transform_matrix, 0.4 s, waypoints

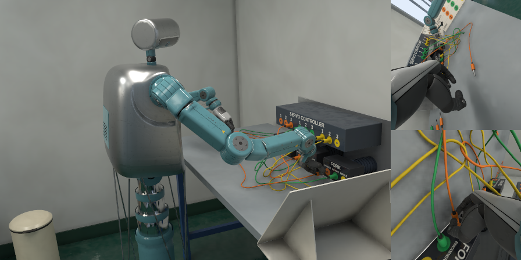R 635 -330 28, 65 -25 -71, -1 94 -34, 4, tips 18 33 107, 18 59 108, 7 45 63. L 449 160 111, 24 8 -97, -30 95 0, 13, tips 18 -27 107, 17 -66 108, 7 -44 74. Base. Camera -289 -1564 653, 30 92 -26, 94 -33 -7
right matrix: -0.756 -0.008 0.655 0.635 -0.230 0.940 -0.254 -0.330 -0.613 -0.342 -0.712 0.028; gripper: 0.004; thumb: 0.018 0.033 0.107; index: 0.018 0.059 0.108; middle: 0.007 0.045 0.063
left matrix: -0.923 -0.300 0.242 0.449 -0.289 0.954 0.079 0.160 -0.254 0.003 -0.967 0.111; gripper: 0.013; thumb: 0.018 -0.027 0.107; index: 0.017 -0.066 0.108; middle: 0.007 -0.044 0.074
base: 0.000 0.000 0.000

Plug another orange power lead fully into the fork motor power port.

right matrix: -0.758 -0.034 0.652 0.645 -0.248 0.939 -0.239 -0.331 -0.604 -0.343 -0.720 0.029; gripper: 0.000; thumb: 0.020 0.050 0.097; index: 0.022 0.042 0.098
left gripper: 0.012; thumb: 0.018 -0.027 0.106
